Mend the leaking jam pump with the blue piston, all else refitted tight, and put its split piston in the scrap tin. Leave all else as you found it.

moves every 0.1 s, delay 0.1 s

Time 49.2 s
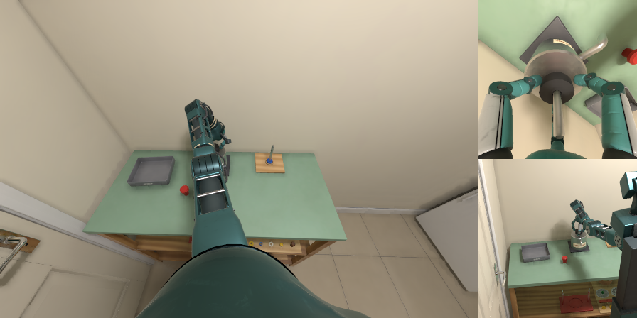C549 R466640387487599508403489479058t500462652i534520652m469518652e475589315

Rt500514496i482490494m516491494
R500499500499496499500t500527490i467481485m531482484
R500500500499477500500t500534484i462478477m540477474
R500500501500456500500
R500499501501443501500
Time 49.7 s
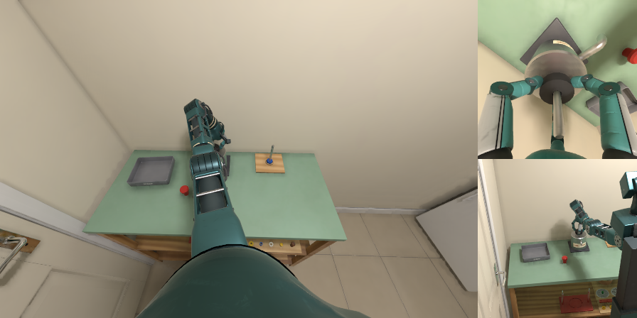C549 R466640387486599505408489462050t500466651i528516651m472516651e475590315

R500499501501439501500t500527489i470483484m532481482
R500499501500439501500t500511497i488493496m513492495
R500499501500442500500t500499500i500500501m500500501
R500499501501461501500t500499500i501500500m499500500
R500500501501487501500t500498500i501500500m499501500
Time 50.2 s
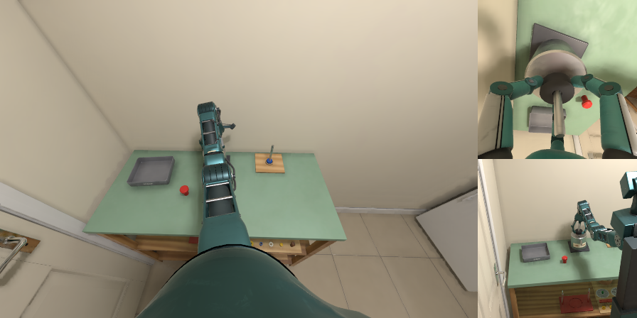C549 R466640387489599490490489401054t500464652i530518652m470517652e482600313

R500501500500519501500t500498500i501500499m499501499
R500501499500545500500t500497500i501501499m498501499
R499500498500558500500t500499500
R499500498500562499500t500500501i500500501m500500501
R500500499499562499500t500503501i498499502m502499501
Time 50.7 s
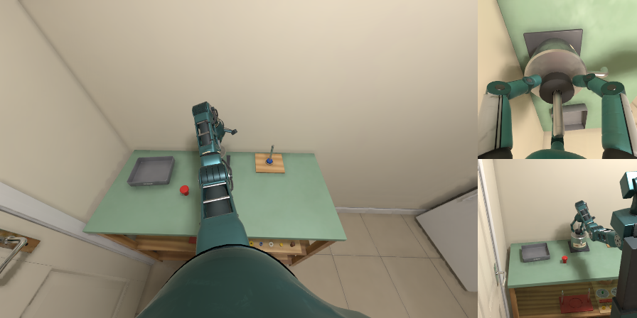C549 R466640387484599500428489432059t500461652i532518651m468519651e478598313

R501500499499559499500t500499501
R502499499500540499500i497498500m504498500
Rt500506498i494496498m506496498
R500500499500503499500t500521493i477487490m523487490
Rt500532486i464479478m536479478
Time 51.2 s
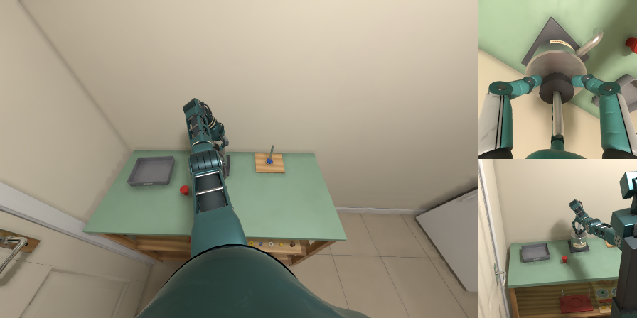C549 R466640387488599509402490482052t500464652i529517652m471517652e474588316

Rt500534484i460477473m540477473
R501499500500497500500t500533485i462478475m539478475
R500499500500478501500t500532486i462478476
R501499500500455501500m538478476
R501499501500442501500m537479476
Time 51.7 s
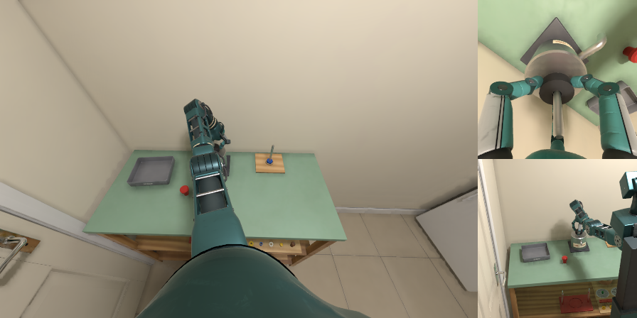C549 R466640386486599504412489454050t500466651i528516651m472516651e476594314

R500499501500439500500t500526490i469482483m531482483
R500499501501438501500t500510497i487493495m513493495
R500499501501441501500t500499500i500500501m500500501
R500499501501461501500t500499500i501500500m499500500
R500499501500487500500t500498500i501500500m499501500
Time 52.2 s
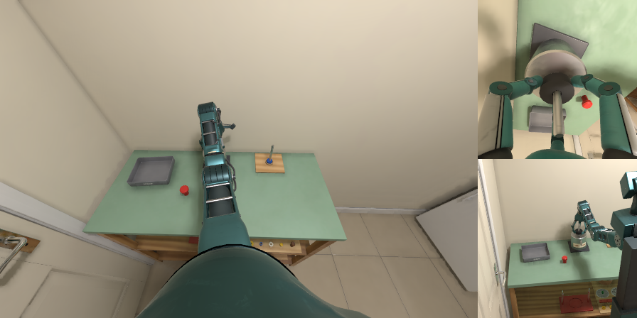C549 R466640387489599491490490401054t500464651i530518652m470517652e482600313

R500500500500519500500t500498500i501500499m499501499
R500500499500545500500t500497500i501501499m498501499
R500500499500558500500
R500500499500561500500t500500501i500500501m500500501
R500500499500562500500t500503501i498499501m502499501
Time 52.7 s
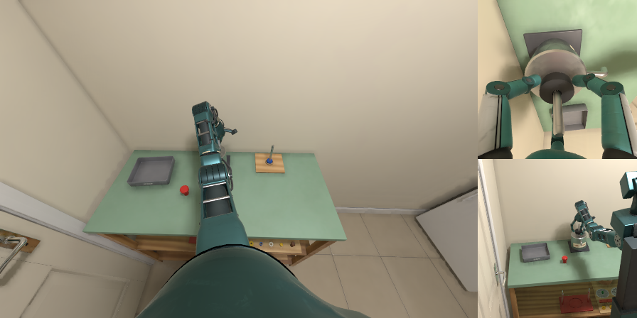C549 R466640387484599500428489432059t500461652i532518651m468518651e478598313

R499500499500559499500
R500499499499539498500t500499500i496498500m503498500
Rt500508498i490494497m510494497
R500500500500502500500t500522492i474485488m526485488
R501500500500496500500t500534485i462478475m538478475
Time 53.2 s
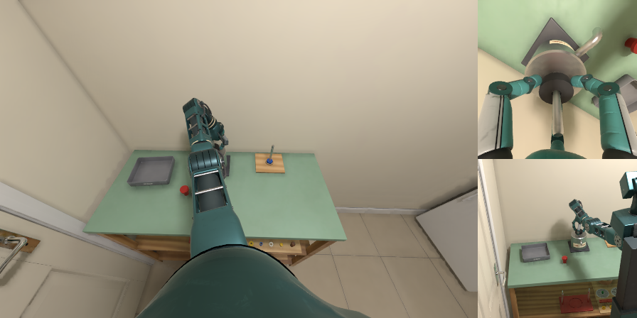C549 R466640387488599508402490482051t500464652i528516652m472516652e474588316

R501499500500478500500t500534484i461478474m539478474
R501499501500456500500t500532486i463478476m537478476
R501499501500443501500t500531486
R501499501500439501500t500525490i469482483m530483483
R500499501501439501500t500510497i487493495m513493495
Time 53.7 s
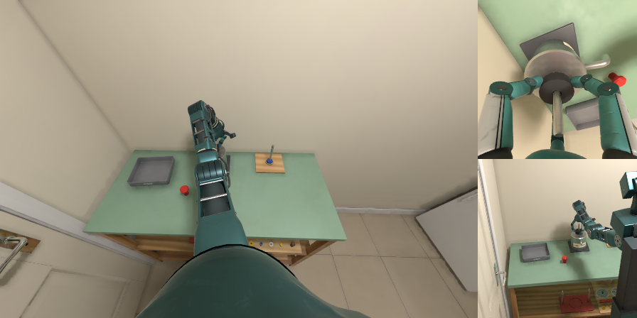C549 R466640387486599497440489421050t500465651i528516651m473516651e479599313

R500499502501442501500t500499500i500500501m500500501
R500499502501461501500t500499500i501500500m499500500
R500499501501487500500t500498500i501500500m499501500
R500500500502519497500t500498500i501500499m499501499
R499500499503543494500t500500501i501500500m499500500
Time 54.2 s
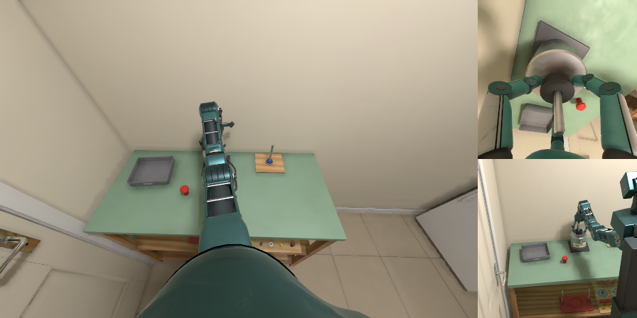C549 R466639387489599491488490401055t500463651i531518652m470517652e483600313

R498500499503552491500t500503501
R498499499501552490500i501500501m499500501
R499499499501540492500t500504500
R500499499500520495500t500512497i484491495m515491495
Rt500525490i468482484m532482484
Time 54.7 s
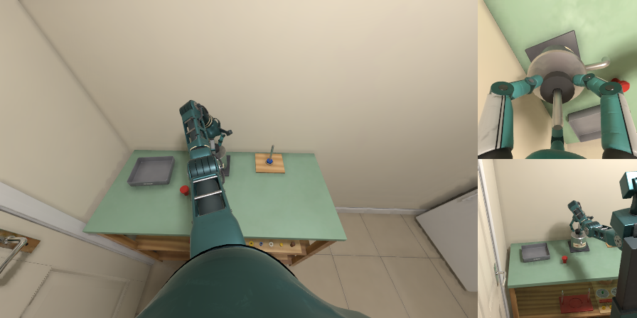C549 R466639387500600500420500439053t500465652i531518652m471517652e473591314

R500499499500500500500t500534483i459477474m539477474
R500499499500488500500t500530486i464479478m534480479
R500499499500467500500t500527488i467481481m531482482
R500499499500450500500t500524490i469482484m528483485
R501499499500442501500i470482484m528484485
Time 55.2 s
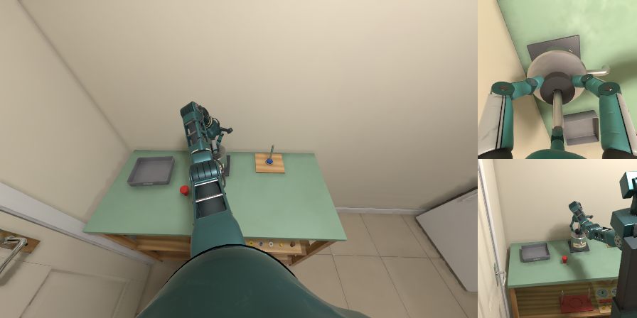C549 R466639387500600499451500413049t500466652i529517652m473516651e475600311

R501498500500449500500t500523491i471482485m527484486
R500496500501471500500
R500495500
hold
R500498500
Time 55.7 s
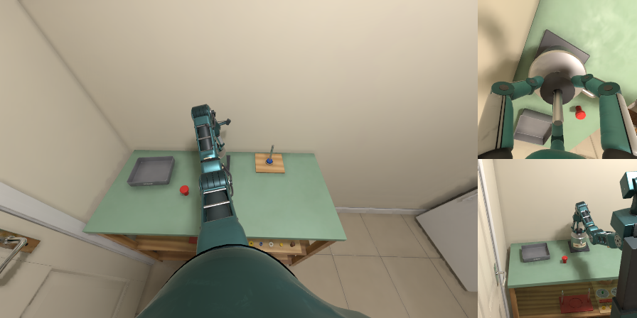C549 R466638387500600500496500400050t500466652i529517652m473516651e480605310

hold
hold
R500490500i472482485m526484486
R500479500i472482485
R500470500i472482485
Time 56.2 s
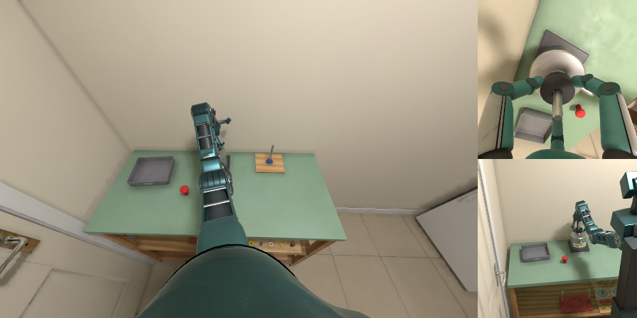C549 R466633387500600500495500400050t500466652i529517652m473516651e479603311

R500468499i472482485
R500466500i472482485
R502466499i472482485
R508469493499502500500i472481485m526484486
R515475485499504500500i472481485m526484486
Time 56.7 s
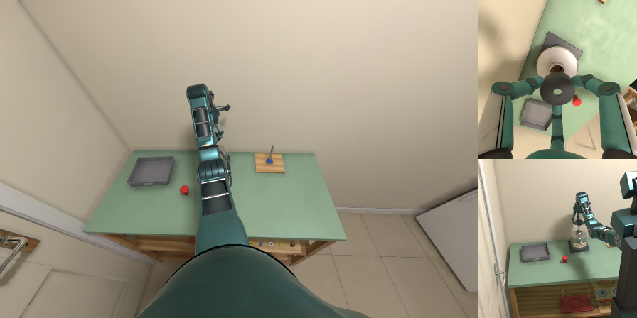C549 R467617386500600500494500400050t500466652i529517652m473516651e479595314

R524488475500507500500i472481485m526484486
R531504468500509500500i472481485
R531524467499508500500i472481485
R527537471499507500500i472481485
R524544474499507499500i472481485
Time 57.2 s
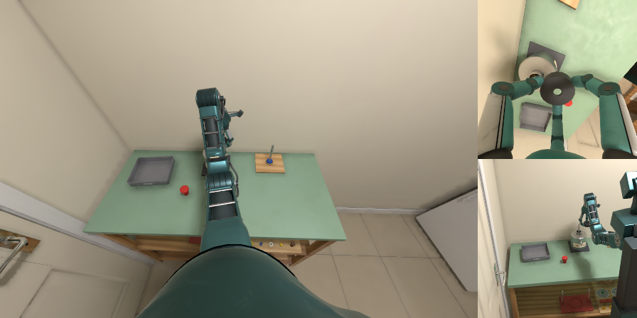C549 R479619373499600501483500402050t500466652i529517652m473516651e484606310

R523545475499507499500i472481485m526484487
R523544475499507500500i472481485m526484487
R523544475499506500500i472481485m526484487
R523545476499506500500i472481485m526484487
R521546479500506500500i472481485m526484487
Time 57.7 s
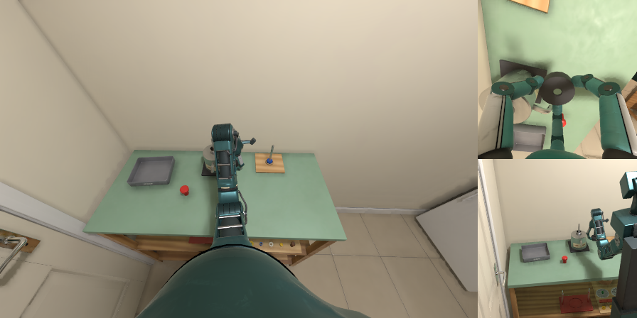C549 R492642360500600500471500404050t500466652i529517652m473516651e491626295

R516546483500505500500i472481485m526484487
R511546488500503499500i472480485m526484487
R507543492i472480485m526484487
R503539496i473480485m526484487
R501529498i473480485m526484487
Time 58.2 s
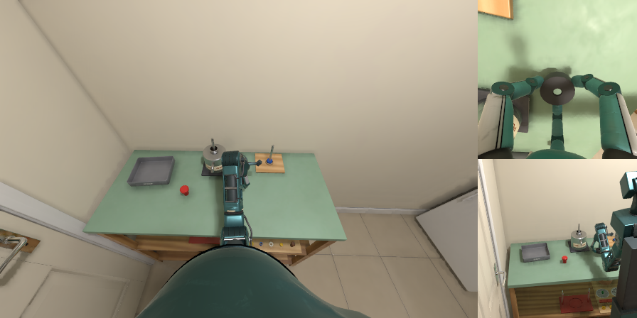C549 R498667353500600500465500406050t500466652i529517652m473516651e495638277

R500519499t500518494i479485490m520488491
R500509500500501500500t500506499i492494498m507496498
Rt500499500i501500500m499500500
Rt500499500
Rt500499500i501501500m499501500
Rt500498500i501501500m499501500
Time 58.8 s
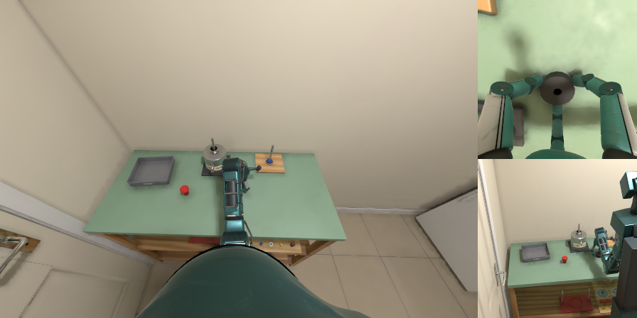C549 R498672353500600499464500407054t500464652i532518652m471517652e495639275

Rt500494500i504503500m494504500
Rt500493500i506503500m492504500
Rt500496500
R500498500i502501500
R500491500
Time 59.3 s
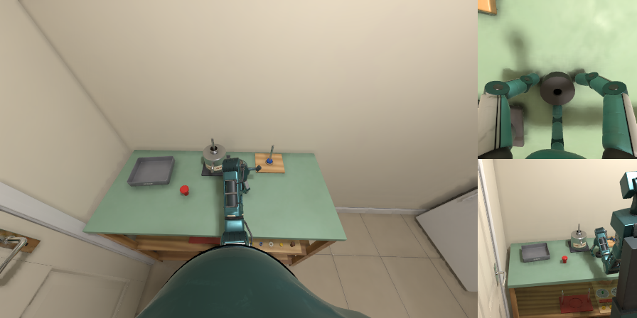C549 R498672352500600499464499407068t500457652i537521652m463521652e495639275

R500481500
R499469501m500500501
R498461503t500502500i498499500m502499500
R494457507500500500500t500508500i493496500m507496500
R490457511t500512500i490494500m510494500
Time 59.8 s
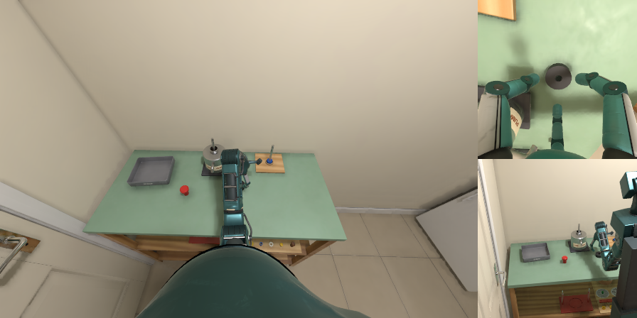C549 R497656354500600500464500407064t500460652i535520652m465520652e494635283

R484457517t500512500i490494500m510494500
R480458522t500504500
R477459524500499500500t500508497i489494496m511494496
R476459525t500502500i499499500m501500500
R476459525t500502499i497498499m503498499
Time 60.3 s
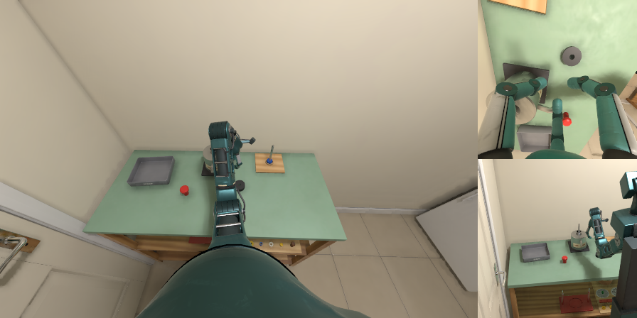C549 R487634365500600500465500406034t500474651i521512650m478512650e488621299

R476460525500499500500t500513496i483490493m516491493
R475462527t500500501i501500501m499501501
R473467529t500504499i494497498m505497498
R470483532t500493503i509505504m491505504
R468502533501499501500m495503503
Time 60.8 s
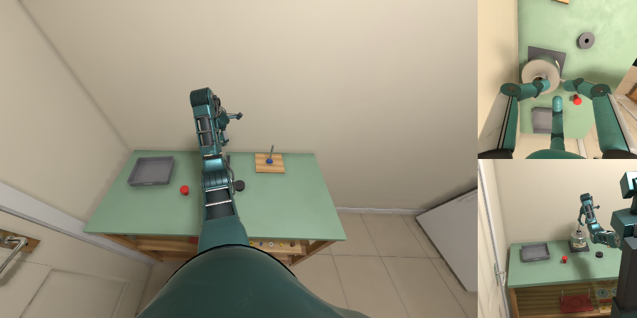C549 R473618379500600499466500406024t500478651i516510650m483510649e479600312

R476518526i506504503
R486526516
R495526506501500500500
R499521501t500502500i498499500m502499500
R501513500t500508500i493496500m507496500
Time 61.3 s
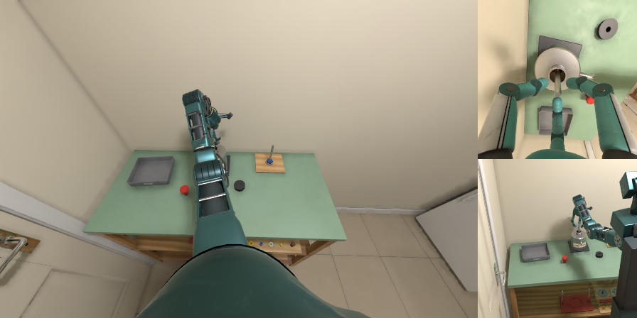C549 R466628387500600500467500406035t500474652i522513652m478513653e476598312

Rt500511500i490494500m510494500
R500501500t500512500i490494500m510494500
Rt500504498i494496497m506496497
Rt500514492i481489488m519489488
Rt500501500i499499499m501499499
